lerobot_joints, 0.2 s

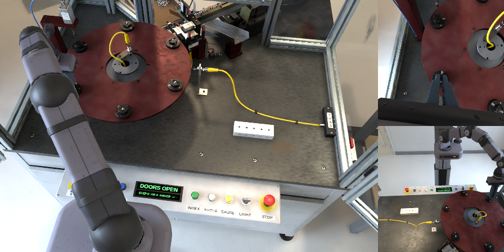R joints -36 56 59 -10 53 41, 584 327 1003, 26 1 -96, 0 -100 -1, 8. Torso joints 905. Camera -92 -160 1907, 52 5 -85, 12 -99 1
{"j1.pos": -35.6, "j2.pos": 55.6, "j3.pos": 58.7, "j4.pos": -10.3, "j5.pos": 53.1, "j6.pos": 41.1, "grip.pos": 6, "t1.pos": 905.0}

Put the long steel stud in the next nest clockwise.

{"j1.pos": -35.6, "j2.pos": 56.1, "j3.pos": 58.4, "j4.pos": -10.4, "j5.pos": 53.0, "j6.pos": 41.2, "grip.pos": 4, "t1.pos": 905.0}
